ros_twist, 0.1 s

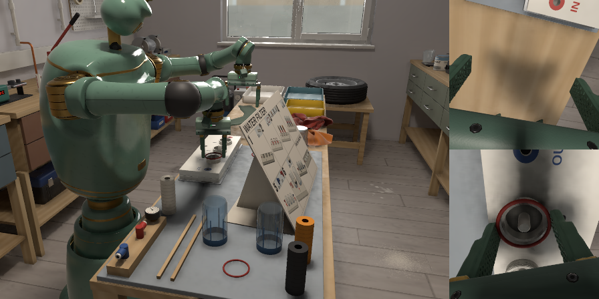R 404 30 78, 0 0 -100, -97 -25 0, 56. L 437 351 173, 0 0 -100, -100 0 0, 110. Base. Camera 708 -1091 539, -22 91 -36, 97 23 0

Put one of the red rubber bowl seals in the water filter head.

right_twist: {linear: {x: 0.000, y: -0.013, z: -0.019}, angular: {x: 0.00, y: 0.00, z: 0.00}}
right_gripper: {position: 0.050}
left_twist: {linear: {x: 0.000, y: 0.000, z: 0.000}, angular: {x: 0.00, y: 0.00, z: 0.00}}
left_gripper: {position: 0.110}
cmd_vel: {linear: {x: 0.000, y: 0.000}, angular: {z: 0.00}}
